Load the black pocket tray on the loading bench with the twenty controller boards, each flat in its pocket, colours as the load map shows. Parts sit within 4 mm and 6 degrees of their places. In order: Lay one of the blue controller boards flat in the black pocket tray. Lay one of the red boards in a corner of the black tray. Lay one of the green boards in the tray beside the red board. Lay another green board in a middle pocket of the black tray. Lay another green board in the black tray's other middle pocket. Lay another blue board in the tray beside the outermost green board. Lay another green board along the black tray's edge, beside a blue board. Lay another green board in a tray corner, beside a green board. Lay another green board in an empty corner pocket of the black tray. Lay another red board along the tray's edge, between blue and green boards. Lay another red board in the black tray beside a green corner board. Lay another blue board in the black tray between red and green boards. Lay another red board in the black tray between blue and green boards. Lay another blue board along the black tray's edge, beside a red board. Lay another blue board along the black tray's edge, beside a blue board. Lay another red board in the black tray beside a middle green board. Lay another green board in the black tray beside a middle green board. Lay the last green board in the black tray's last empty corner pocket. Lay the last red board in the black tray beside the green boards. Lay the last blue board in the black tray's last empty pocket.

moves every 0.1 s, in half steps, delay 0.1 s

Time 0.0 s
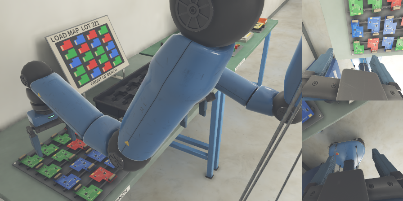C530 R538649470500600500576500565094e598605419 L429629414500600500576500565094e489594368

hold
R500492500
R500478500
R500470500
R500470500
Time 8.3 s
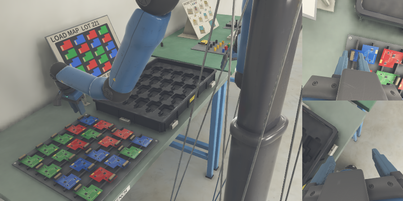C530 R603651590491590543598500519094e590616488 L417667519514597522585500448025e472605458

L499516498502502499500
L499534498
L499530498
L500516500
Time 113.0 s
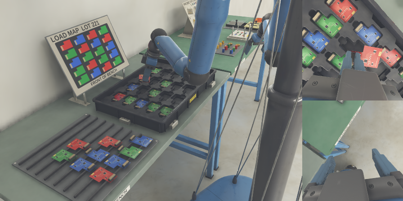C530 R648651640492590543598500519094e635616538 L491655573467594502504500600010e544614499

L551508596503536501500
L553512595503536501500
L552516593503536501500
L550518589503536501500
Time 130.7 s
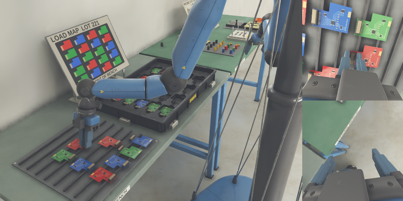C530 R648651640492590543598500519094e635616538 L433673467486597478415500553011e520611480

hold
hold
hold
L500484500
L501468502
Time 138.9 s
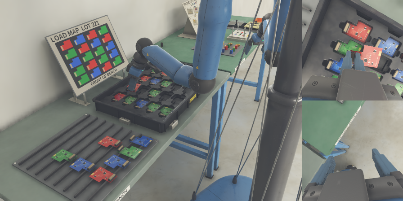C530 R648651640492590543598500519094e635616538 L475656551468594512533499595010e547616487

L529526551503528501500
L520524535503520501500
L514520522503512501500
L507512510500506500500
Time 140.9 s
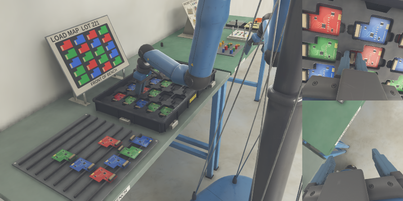C530 R648652640492590543598500519094e635616538 L482669564478597514555500584017e544615492

hold
L501500502
hold
hold
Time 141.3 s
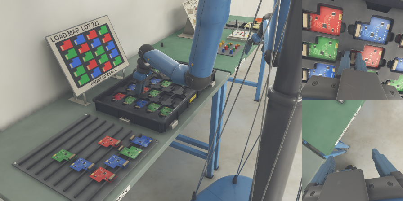C530 R648651640492590543598500519094e635616538 L482669564478597514554500584017e544615492

hold
L499484498
L500468496500502500508
L500458480500510500500
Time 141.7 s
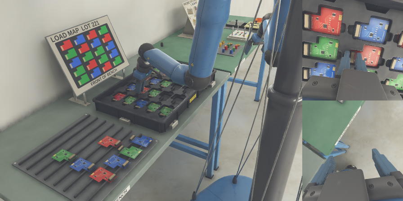C530 R648651640492590543598500519094e635616538 L482666564478597514555500584017e544615492

L498456460500520500500
L497464443500530500500
L497476434500536500500
L495484430498538501500
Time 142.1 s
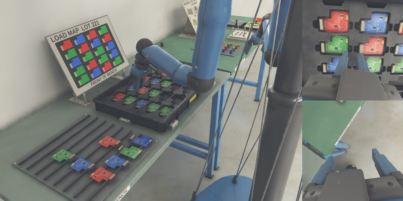C530 R648652640491590543598500519094e635616538 L482658554481597518569500573025e546616488

L495488430498538501500
L495494430500538500500
L497498429499538498500
L497500429497538499500
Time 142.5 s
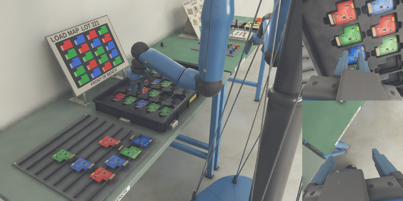C530 R648651640491590543598500519094e635616538 L481656538487596523587500549025e552617481

L497500429498536501500
L496500427500536500500
L496500427500538500500
L496500427498538501500
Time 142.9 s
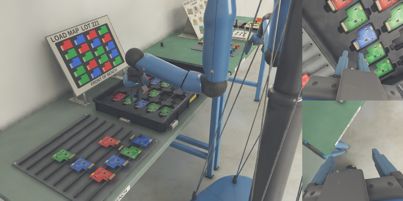C530 R648651640491590543598500519094e635616538 L480656522494596526597499523025e556617479

L496500427498538501500
L496500427498538501500
L498500426498538501500
L497500425500538500500
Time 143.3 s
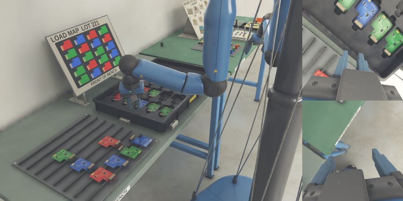C530 R648652640491590543598500519094e635616538 L480656506502597526600500494025e556617480

L496502425498538501500
L496512425498538501500
L496522425498536501500
L496534436498532501500
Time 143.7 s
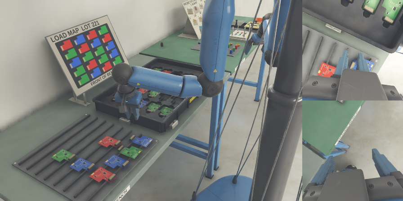C530 R648651640491590543598500519094e635616538 L479658489509596525594501465025e553617481

L498544451497526499500
L498542466497518499500
L498532481
L499516492498504501500
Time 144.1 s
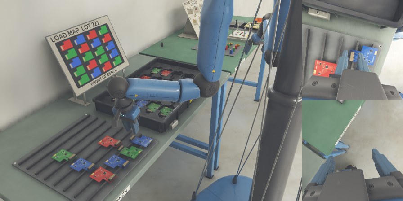C530 R648651640491590543598500519094e635616538 L479666479513596523586500450025e550617480

hold
hold
hold
L500514500
L500526500
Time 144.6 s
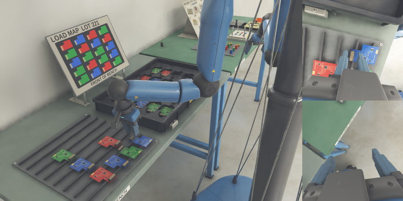C530 R648651640491590543598500519094e635616538 L479668479513597522586500449025e550617480

L500524500
L500514500
hold
hold
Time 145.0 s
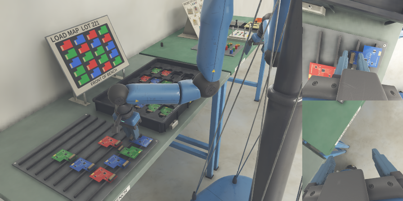C530 R648651640492590543598500519094e635616538 L479672479513597522586500449025e550617480

L500498500500500500475
hold
hold
hold
L500500500
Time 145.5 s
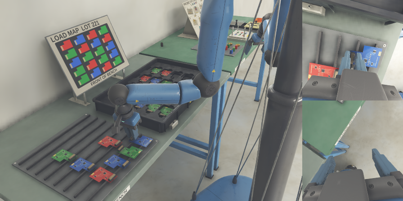C530 R648651640492590543598500519094e635616538 L479672479513597522586500449011e550617480

hold
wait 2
L500484500
L501466502
L502450510501496502500
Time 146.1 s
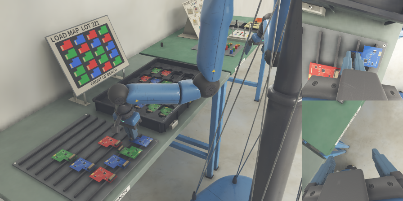C530 R648651640492590543598500519094e635616538 L479671479513597522586500449010e550617480

L508438523502490504500
L516438547502482505500
L525448572503476503500
L531468589503472497500
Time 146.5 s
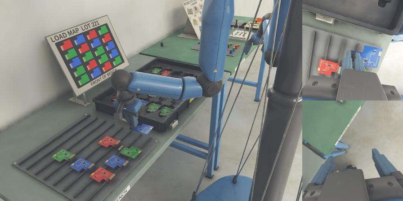C530 R648651639492590543598500519094e635616538 L480659484508597523590503456010e554617481

L534488597505470491500
L535498598505468491500
L535500598505466496500
L536500596504466498500
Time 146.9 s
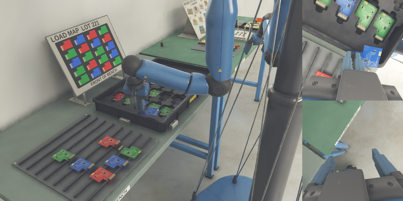C530 R648652640492590543598500519094e636616538 L487654505506596526597500477010e561616480

L537500595504468500500
L538500597504468500500
L538500597505466498500
L536500596506466499500
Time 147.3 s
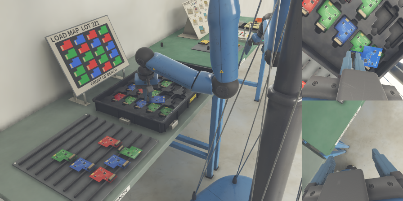C530 R648651640492590543598500519094e635616538 L495654526499596529600500502010e565615474

L536502596504468500500
L538500597504468500500
L539500594504466498500
L539500594504466498500
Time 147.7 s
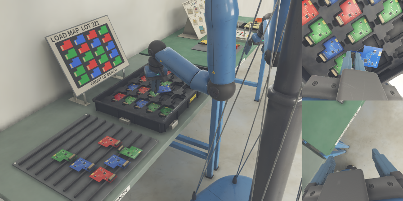C530 R648651640492590543598500519094e635616538 L503654547492595530596500527010e561616472

L539502594504468500500
L542504595504468500500
L541508593503466501500
L538510592503466501500
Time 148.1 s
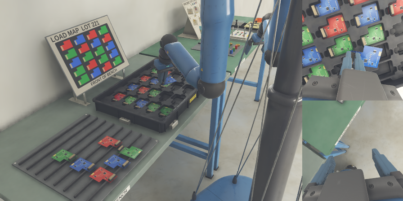C530 R648651640492590543598500519094e635616538 L512655568484594529586499551010e553617479

L540510592503466501500
L540514592503468501500
L539518588503468501500
L536520576503472501500
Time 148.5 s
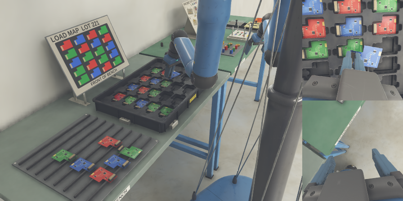C530 R648651640492590543598500519094e635616538 L520658588475594525570500571010e550615496

L529520561503478501500
L519518544502484499500
L512514527502490499500
L507508512
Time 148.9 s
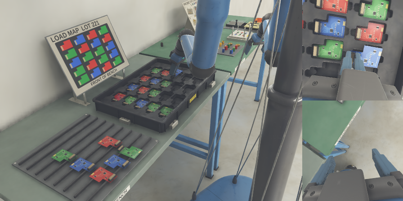C530 R648652640492590543598500519094e635616538 L527662602470593521556499583010e550612510

hold
hold
L499508498
L500516500500498500500
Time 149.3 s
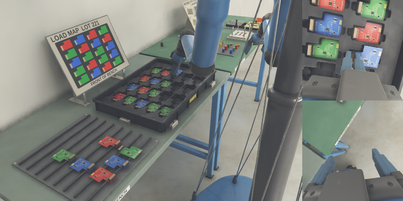C530 R648651640492590543598500519094e635616538 L528663604470593521555499584010e550611512

L499514498
L499508498
L503506497
L504506498499500498500
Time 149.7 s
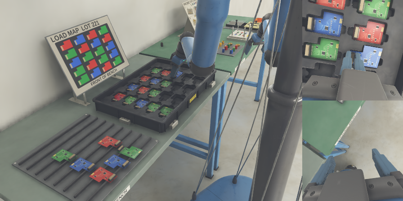C530 R648652640492590543598500519094e635616538 L527666604470593521554499584010e550611512

L500510500492500491500
L498514501486500484510
L498510501491500489507
hold
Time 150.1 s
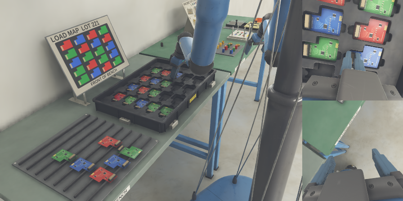C530 R648651640492590543598500519094e635616538 L528668603476596515554500584010e549610515

L500498500499502498500
hold
L501498497500500500500
hold
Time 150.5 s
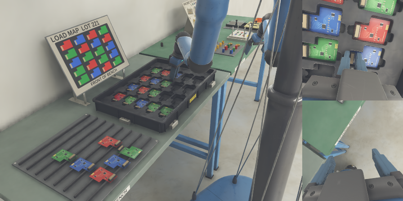C530 R648651640492590543598500519094e635616538 L527669604478597514554500584017e549609516

L500500500
hold
hold
hold
L500484500
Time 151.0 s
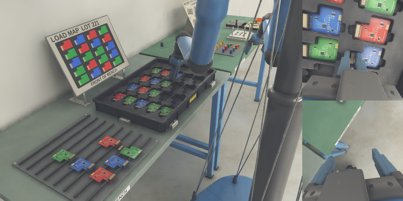C530 R648652640492590543598500519094e635616538 L527669603478597514554500584017e549610516

L497468497500498500508
L483460481500490500500
L466460458500480500500
L452468436500472500500
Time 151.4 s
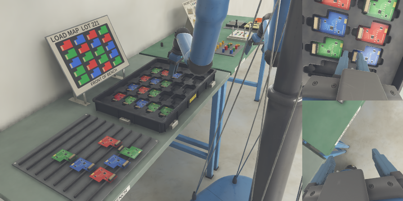C530 R648652640491590543598500519094e635616538 L525662601478597513550500587025e549610515

L442476423500468500500
L436484414498468501500
L435490413498468501500
L438494414500468500500
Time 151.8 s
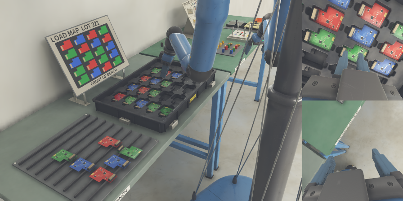C530 R648651639491590543598500519094e635616538 L512657583475597507528500596025e547613504

L440496413500470500500
L440498413498472501500
L442498412498474501500
L443500409498476501500
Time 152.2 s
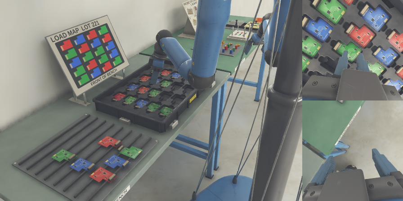C530 R648652640491590543598500519094e635616538 L499656564475597502506500600025e547616493

L446500408498476501500
L449500409499476503500
L453500407499478503500
L456500404500478500500
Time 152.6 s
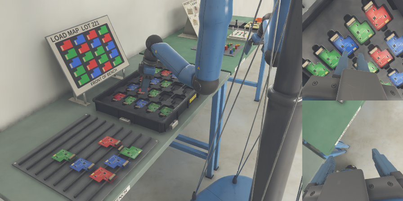C530 R648651640491590543598500519094e635616538 L487656543474597497488500599025e550616484

L457500403500478500500
L461500401498480501500
L463500401498480501500
L468502398498480501500
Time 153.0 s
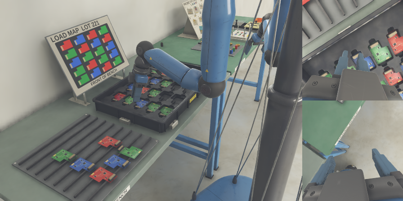C530 R648651640491590543598500519094e635616538 L479656522476597493472500596025e555617479

L473500398498480501500
L476500397498480501500
L478500396499478503500
L483500396499478503500
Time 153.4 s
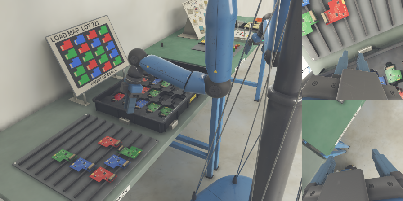C530 R648651640491590543598500519094e635616538 L473656499477597490458500591025e559616478

L488500394498478501500
L491500395498478501500
L494502396498478501500
L497504394497476499500
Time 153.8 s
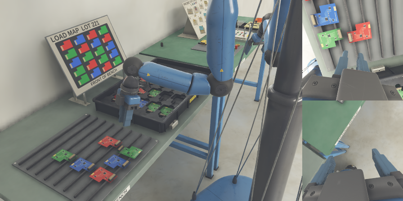C530 R648651640491590543598500519094e635616538 L471656476479597486443499582025e562616480

L501508393497474499500
L503518394498472501500
L504526400498472501500
L505534417498476501500
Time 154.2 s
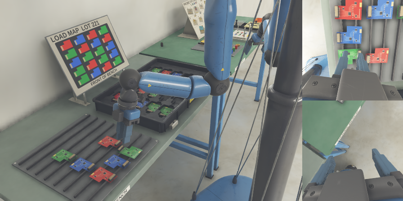C530 R648651640491590543598500519094e635616538 L472659453482597482427499569025e559616482

L506538434498480501500
L507534456497486499500
L504526474499492498500
L501514488500496500500
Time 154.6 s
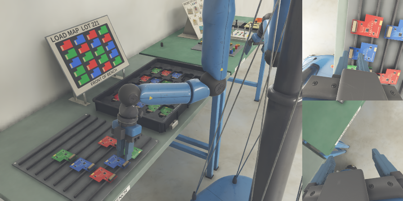C530 R648651640491590543598500519094e635616538 L473667440485597479419500559025e556617482

hold
hold
hold
L500512500
L500526500500502500500
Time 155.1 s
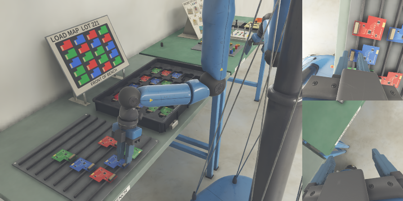C530 R648651640492590543598500519094e635616538 L473668439485597479418500558025e556617482

L500524500
L500514500
hold
hold
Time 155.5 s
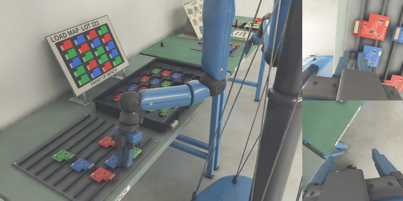C530 R648651640492590543598500519094e635616538 L473672439485597479419500558025e556617482

L500500500498500501475
hold
L500500500500500500500
hold
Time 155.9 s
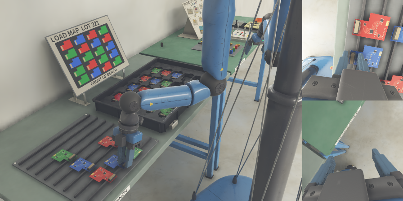C530 R648651640492590543598500519094e635616538 L473672439485596478419500558025e556617482

hold
hold
hold
hold
L500484500
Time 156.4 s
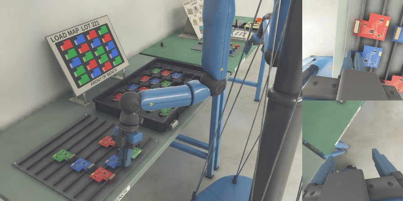C530 R648651640492590543598500519094e635616538 L473672439485597479419500558010e556617482

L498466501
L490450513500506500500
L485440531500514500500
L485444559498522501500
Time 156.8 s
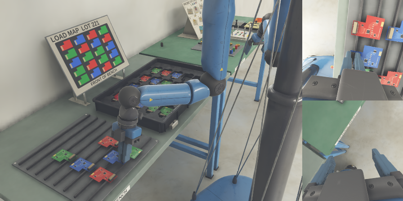C530 R648651640492590543598500519094e635616538 L472666440484596479420500560010e556617482

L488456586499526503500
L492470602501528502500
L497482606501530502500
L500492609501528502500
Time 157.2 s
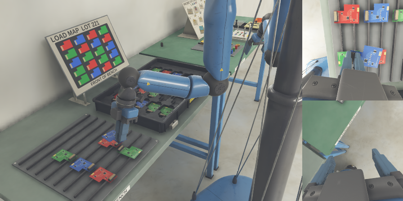C530 R648651640492590543598500519094e635616538 L470656457479596481432500574010e559616482

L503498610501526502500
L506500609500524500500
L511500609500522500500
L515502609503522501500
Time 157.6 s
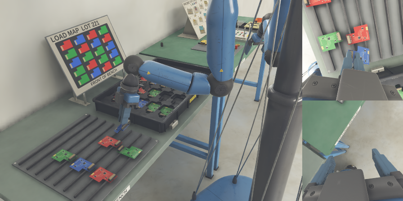C530 R648651640492590543598500519094e635616538 L470654481475596484448501586001e562616479

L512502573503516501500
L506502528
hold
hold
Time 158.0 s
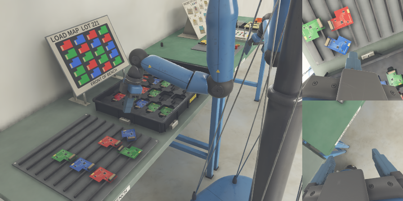C530 R648652640492590543598500519094e635616538 L472654497473595487458500591000e561616478

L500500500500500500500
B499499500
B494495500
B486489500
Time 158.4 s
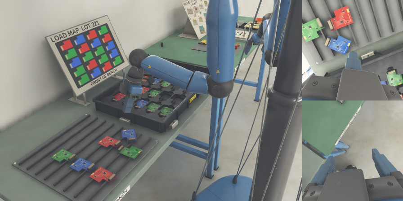C530 R648651639492590543598500519094e636616538 L472655497473595488458500591000e562616478

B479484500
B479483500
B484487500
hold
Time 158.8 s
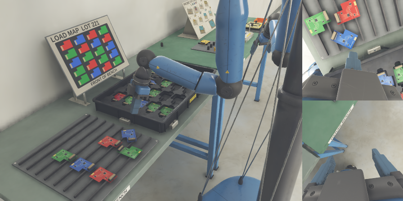C530 R657651637492590543598500519094e645616536 L482654495473595488458500591000e571616475

hold
hold
hold
hold
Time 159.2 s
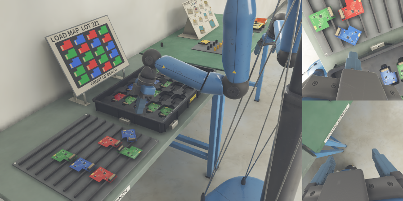C530 R659652637491590543598500519094e647616536 L484655494473595488458500591000e573616475

hold
hold
L502498499
hold
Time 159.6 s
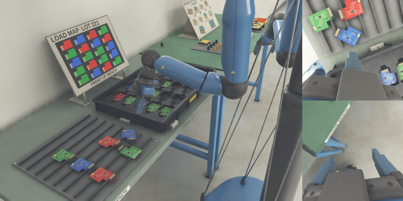C530 R660651637491590543598500519094e647616536 L484654494473595488458500591000e573616475

hold
L498502501500500500517
L502498499
hold
